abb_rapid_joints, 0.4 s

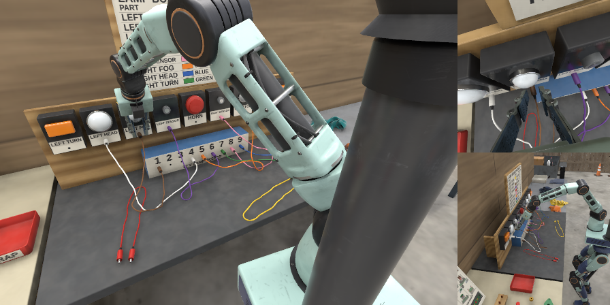R joints -50 36 -27 79 6 40 20, 645 327 206, 50 7 -86, 15 -99 0, 28. Torso joints 359. Base. Camera -158 268 558, 81 -28 -52, -33 -94 -1
MoveAbsJ [-49.9,36.4,-26.7,78.9,6.2,39.6,19.6], vmax, fine, tool0;
g_MoveTo 27.7;
Set_torso [359.2];
Set_base [0.0,0.0,0.0];

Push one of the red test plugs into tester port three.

MoveAbsJ [-48.2,21.2,-20.7,94.5,6.1,36.1,4.1], vmax, fine, tool0;
Set_base [-0.1,0.0,0.0];
